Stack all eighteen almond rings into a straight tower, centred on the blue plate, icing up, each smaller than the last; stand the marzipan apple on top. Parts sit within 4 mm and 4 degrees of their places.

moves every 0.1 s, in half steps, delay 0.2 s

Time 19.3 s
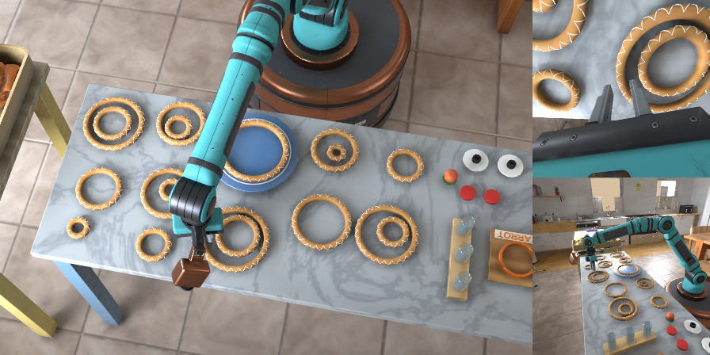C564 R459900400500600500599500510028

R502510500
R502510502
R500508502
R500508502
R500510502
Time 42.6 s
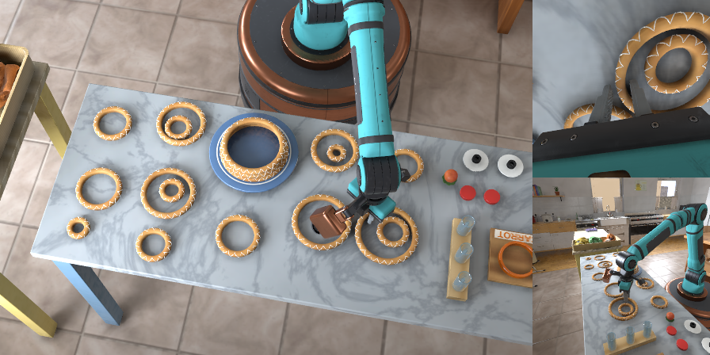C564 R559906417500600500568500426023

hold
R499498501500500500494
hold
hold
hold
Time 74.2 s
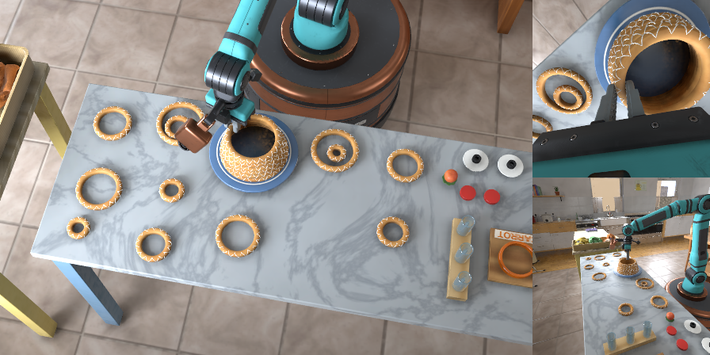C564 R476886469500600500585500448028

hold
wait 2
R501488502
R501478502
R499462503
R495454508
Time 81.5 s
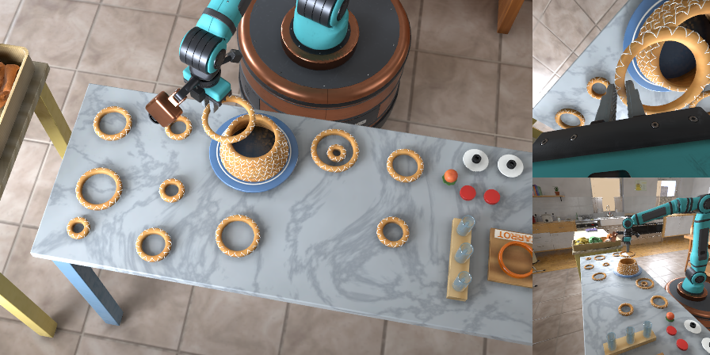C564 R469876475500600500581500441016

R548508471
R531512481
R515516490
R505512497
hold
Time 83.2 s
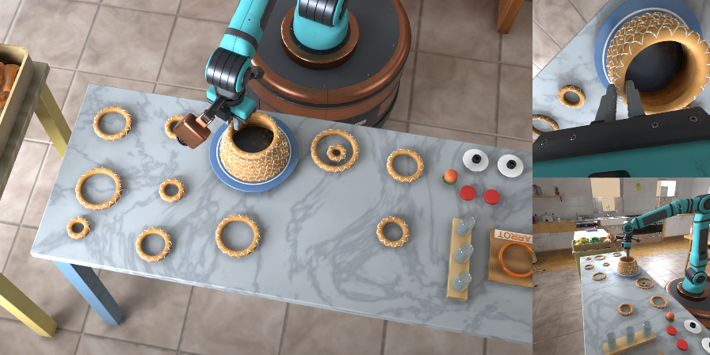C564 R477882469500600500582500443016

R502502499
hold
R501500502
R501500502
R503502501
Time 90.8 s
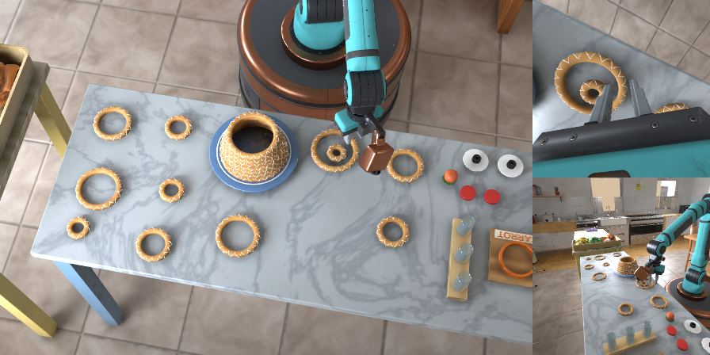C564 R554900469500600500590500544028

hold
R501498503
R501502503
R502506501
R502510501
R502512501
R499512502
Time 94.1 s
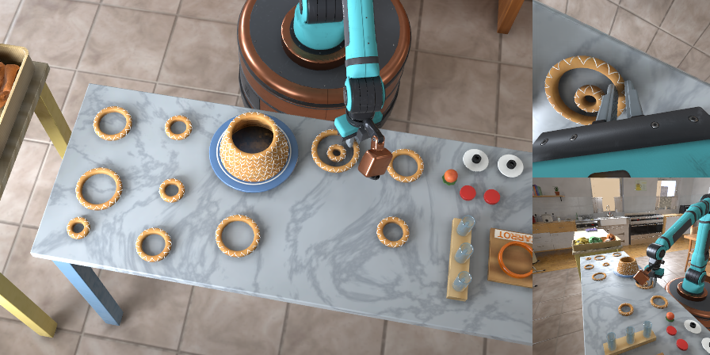C564 R554903469500600501590500544013

R498420504500512500500
R497402501500518500500
R491390500500524500500
R472390495500526500500
R445404493500526500500
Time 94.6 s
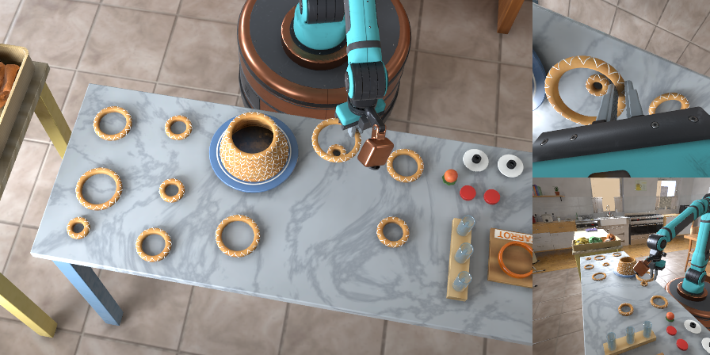C564 R554888468500600500593500536013

R416440487500526500500
R396472485500526500500
R387492485502528502500
R383498485500528502500
R383500484500526502500
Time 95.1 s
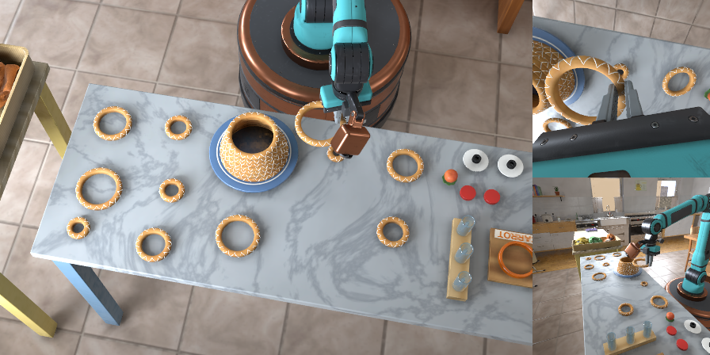C564 R536873465501600500599499514013

R385502485500526502500
R393502487500522502500
R402502489500518502500
R420504492500510502500
R438510493
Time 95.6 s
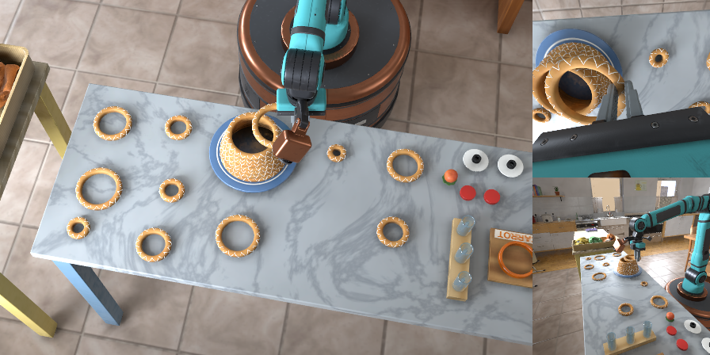C564 R514873462501600500600499496013

R464516497
R482516497
R496514500
R500510502
R500508504
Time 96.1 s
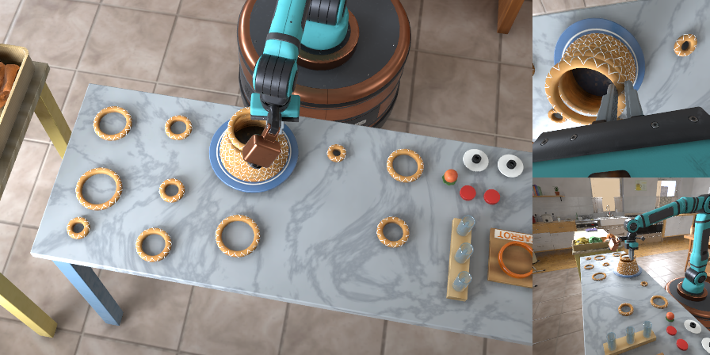C564 R503876460501600500600499493013

R500506504
hold
hold
hold
hold
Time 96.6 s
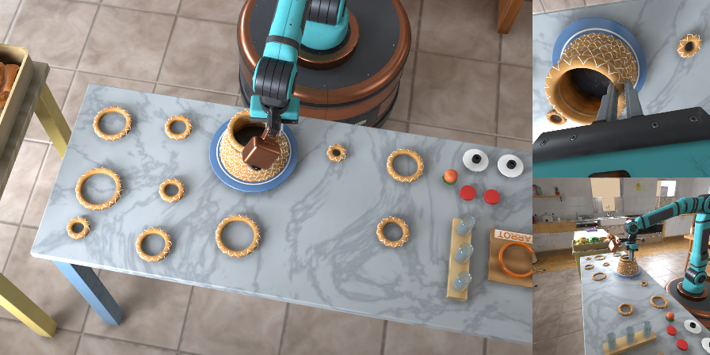C564 R503878461501600500600500493013

hold
hold
R502498502
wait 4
R500500502
R500504500
R498506500
R498506500
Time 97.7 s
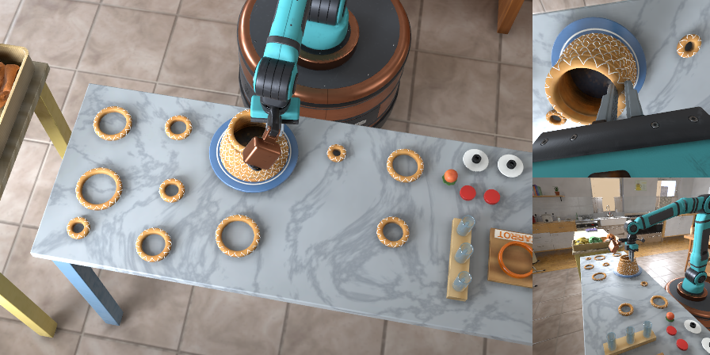C564 R503878461501600500600500493013

R500504502
R500502504
hold
R500500502
hold
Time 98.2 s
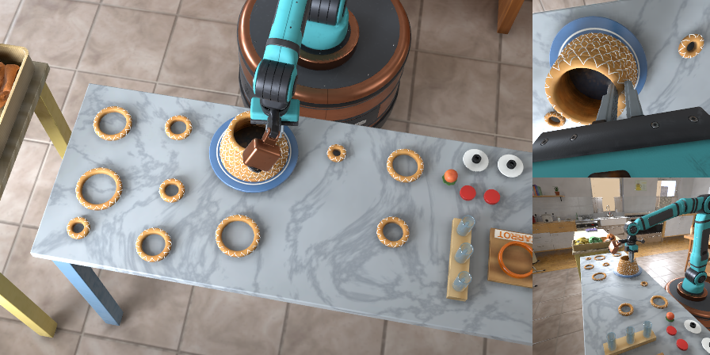C564 R503880461501600500600500493013

R500502502
R500502502
hold
R500498502
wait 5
R500498502500500500517
hold
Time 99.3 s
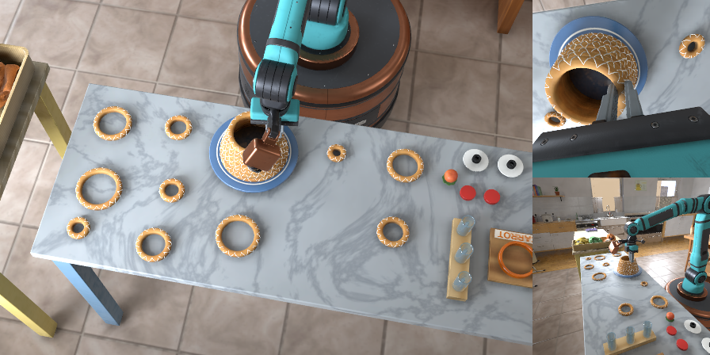C564 R503880461500600500600500493013

hold
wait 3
R500490502
R500480500
R500464500
R494454498
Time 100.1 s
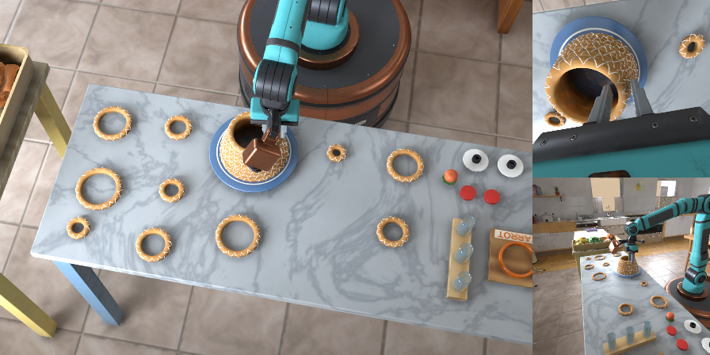C564 R503878461500600500600500493030

R473454494
R447460488
R418474480500502500500
R400486475500504500500
R390496472500506500500
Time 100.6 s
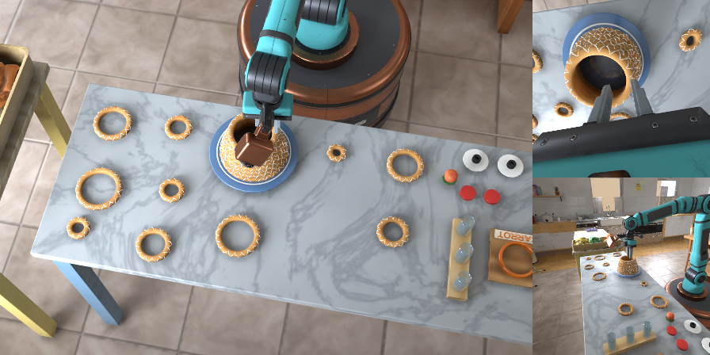C564 R495870458500600500600500493030

R389500473500508500500
R389500472500508502500
R390498471500508502500
R392498469500508502500
R393500467500510500500
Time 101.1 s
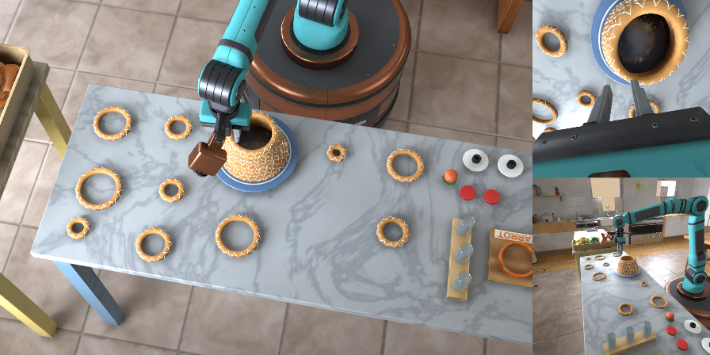C564 R470870452501600500599499487030

R390502467498508500500
R388502471498508502500
R387502471500508502500
R389502470500510502500
R390500469500510500500
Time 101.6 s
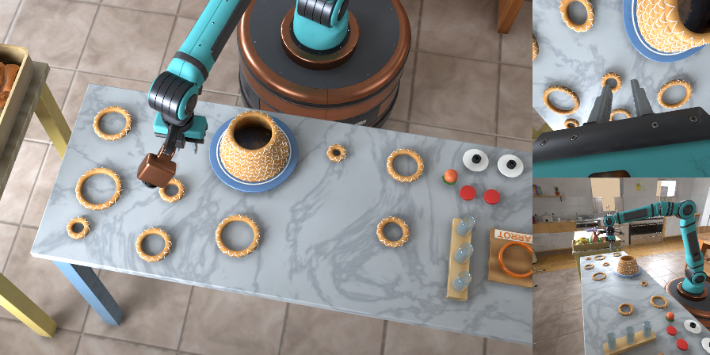C564 R445871444501600500598499480030

R389498471500508502500
R390496470500508502500
R391502469500508502500
R397516469498508500500
R403536472498508501500
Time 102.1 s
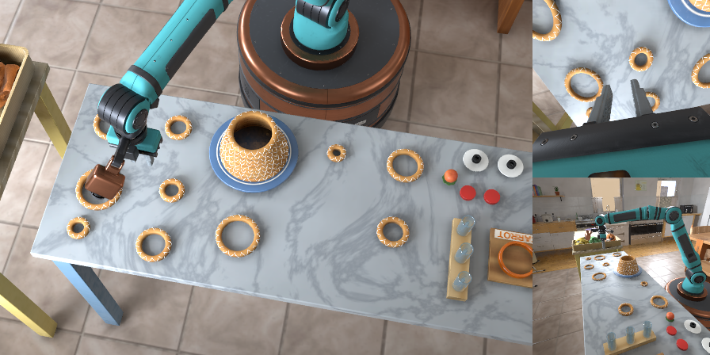C564 R420871437501600500596499474030

R425564478500508500500
R447586485501508502500
R475594493501506502500
R491586499
R501570502
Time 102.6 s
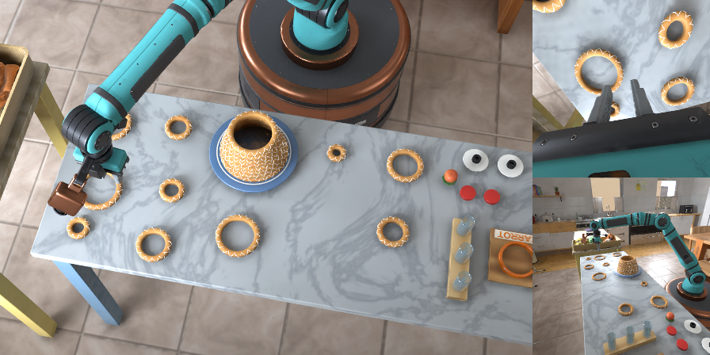C564 R404886432501600500595499468030

R503556501
R503540501
R503526501
R503512501
hold
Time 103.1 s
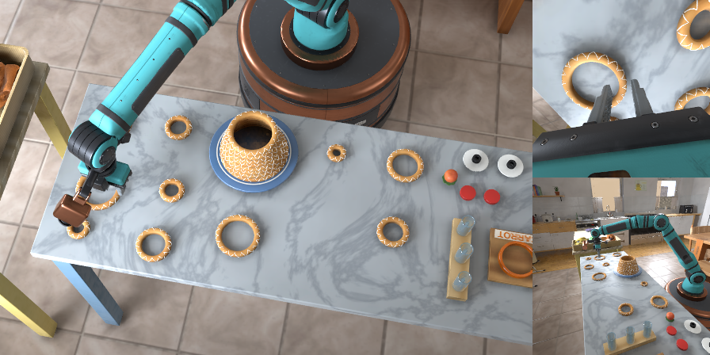C564 R403899432500600500595500467030

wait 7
R504498501
R504504501
R504508501
R504510501
R504510501
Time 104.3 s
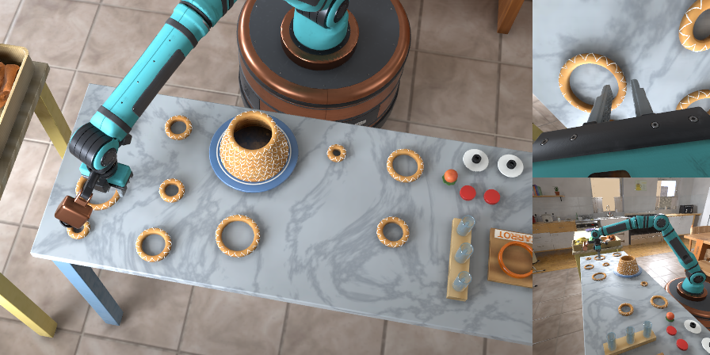C564 R404901432500600500595500467030

R503510501
R503512501
R501512502
R503510501
R501510502
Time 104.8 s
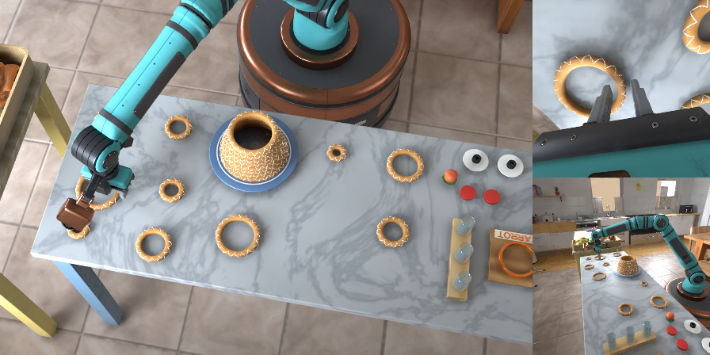C564 R404904432500600500595500467030

R503506501
hold
R503498501
hold
hold
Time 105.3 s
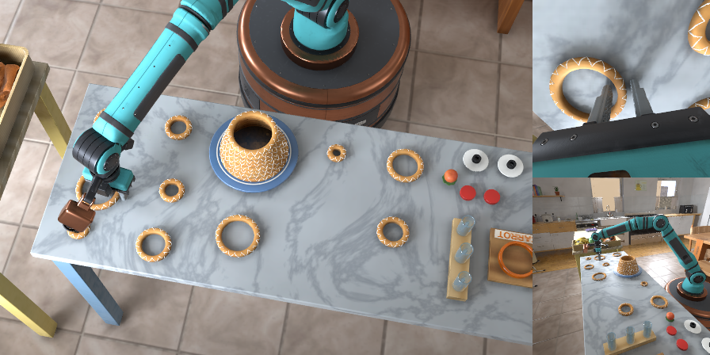C564 R404906432500600500595500467030

R502496499500500500494
hold
hold
R503498501500500500494
hold
R501498502500500500494
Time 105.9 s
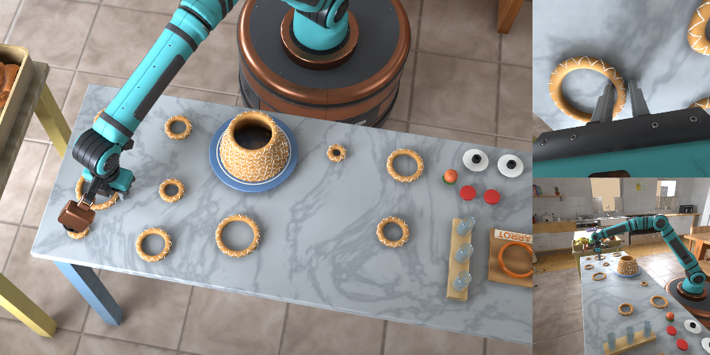C564 R404906432501600500595500467018

hold
hold
R503496501
R503496501500500500494
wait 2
R503490501
R504480501
R504464501
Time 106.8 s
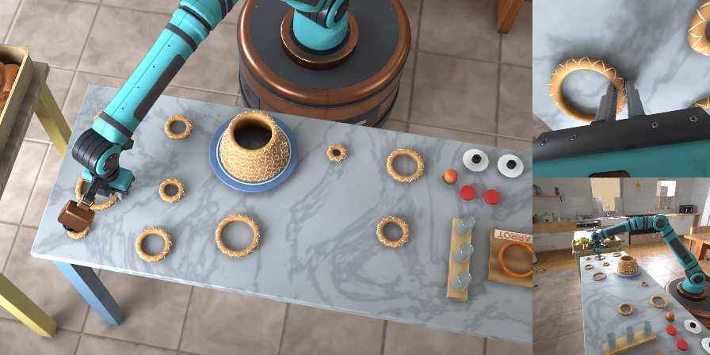C564 R404906432501600500595499467016

R503450501
R501434502
R500420500
R500402500499502503500
R502392499
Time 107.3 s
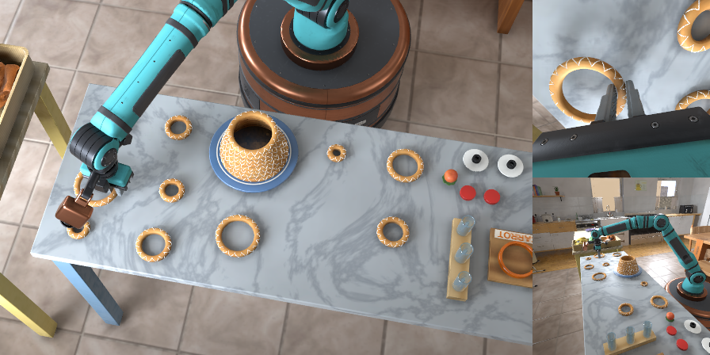C564 R404897432501600500595499467016

R517386505500504500500
R535394509
R564420517
R590448524500502500500
R608474528
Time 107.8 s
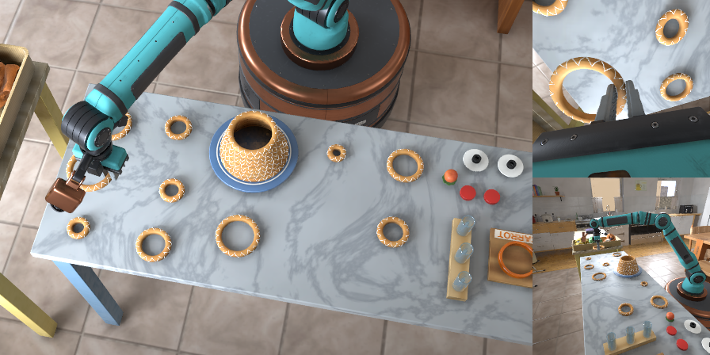C564 R407874433501600500594499465016

R617486529500504500500
R617494526
R616496528500504500500
R616498528
R617498529500502500500
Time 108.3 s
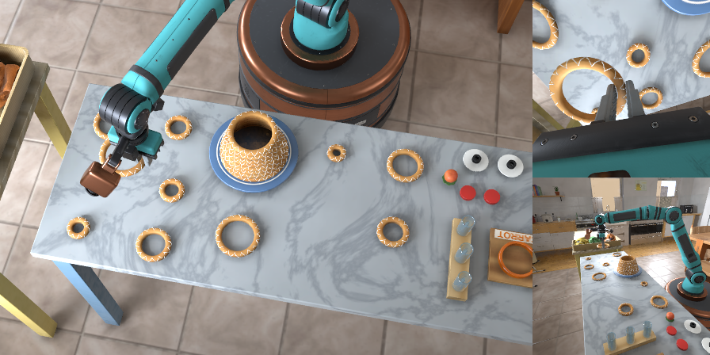C564 R431870439500600500593500464016

R614498527500502500500
R615496527500504500500
R613496527
R614496528
R615498529500502500500
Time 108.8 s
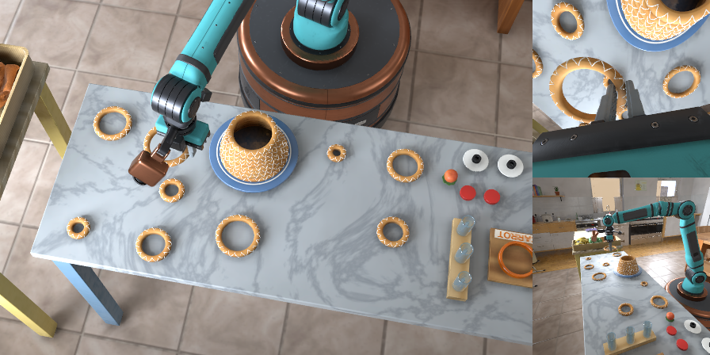C564 R456870444500600500592500461016

R614498527
R614498527499504498500
R611496528
R601496530
R589496528
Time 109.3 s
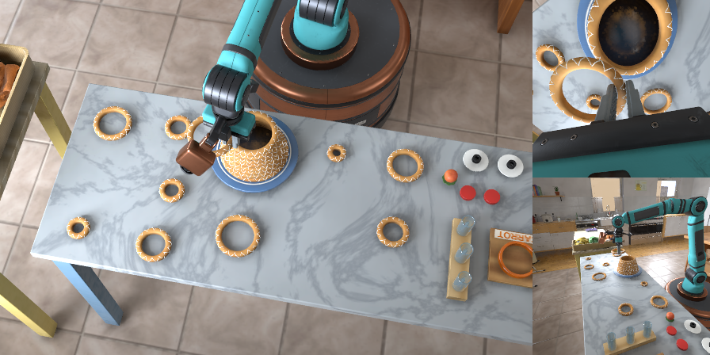C564 R482870450500600500591500460016

R572504524
R558510517
R536514512
R519514507
R506512504
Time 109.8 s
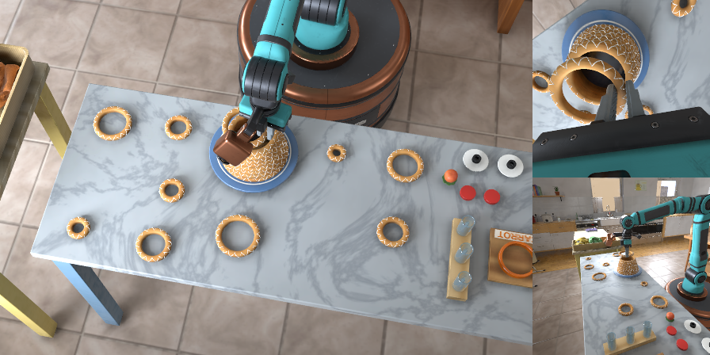C564 R500872456500600500591500459016

R502512504
R501508502
R501506502
hold
hold
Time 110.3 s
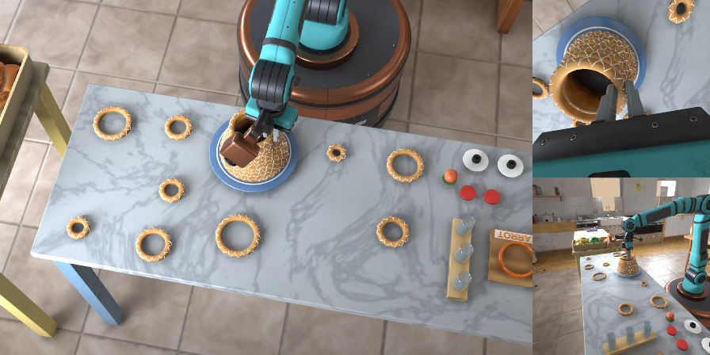C564 R501874456501600500591499459016

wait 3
R499498503
hold
hold
R499498503
R500502504
R500504504
R502506504
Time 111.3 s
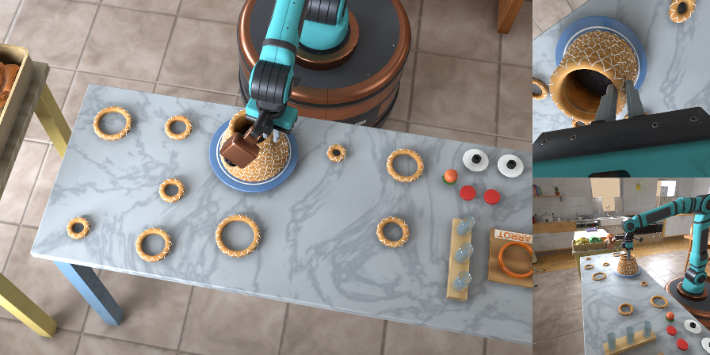C564 R501875456501600500591499459016

R501504502
hold
R498502501
hold
R501502502
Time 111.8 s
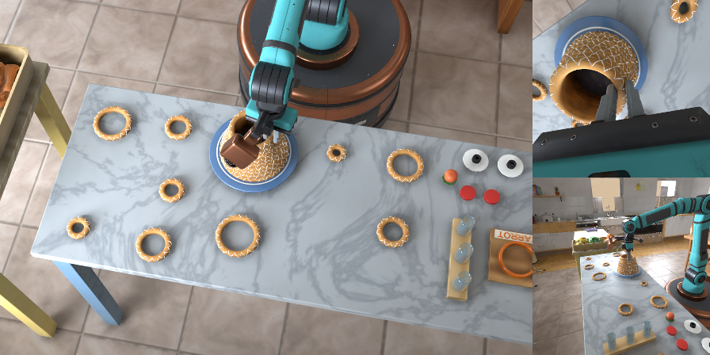C564 R501876456501600500591499459016

R501500502
R501500502
R501502502
hold
R501498502
hold
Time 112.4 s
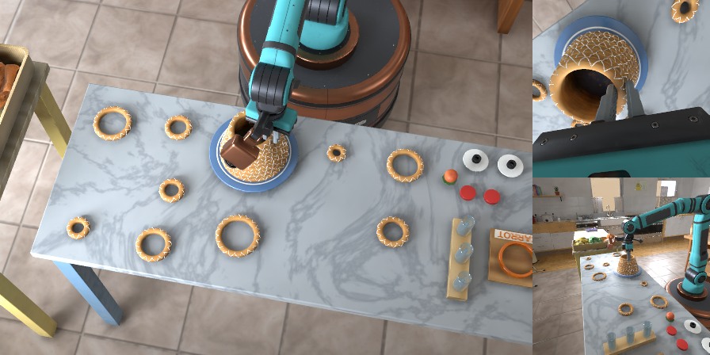C564 R501877456501600500591499459016

hold
hold
hold
hold
R501498502500500500515
R501498502500500500514
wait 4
R501490502
R501480502
R501464502
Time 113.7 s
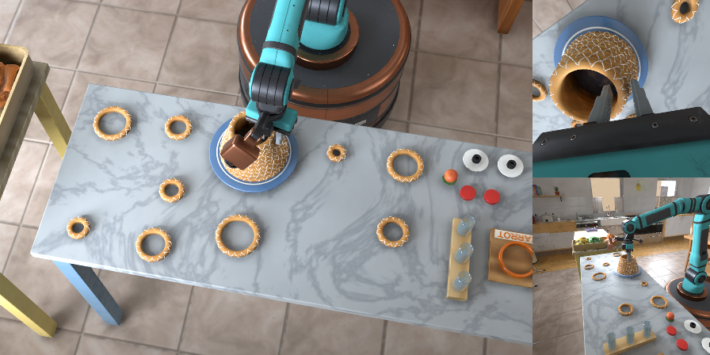C564 R501877456501600500591499459030

R498454496
R493452475
R488460448500502500500
R484476415500506500500
R481490395500508500500
